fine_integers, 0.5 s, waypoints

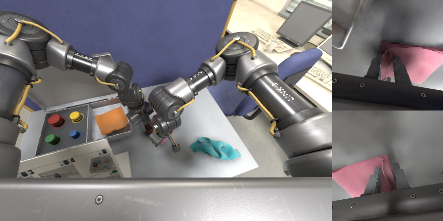R 340 30 30, 9 15 -98, -74 67 4, 26. L 404 95 30, -22 -21 -95, 69 -72 0, 26. Base. Head 0 56. Camera 121 1 597, 56 0 -83, 0 -100 0
33991,2959,3042,-12062,27404,1539,2630,40400,9546,2996,27820,11128,-4356,2599,0,0,0,-19,9806

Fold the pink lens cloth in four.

34032,2883,4912,-12052,27400,1538,2831,40351,9507,4859,27835,11132,-4376,2801,0,0,-1,-21,9806
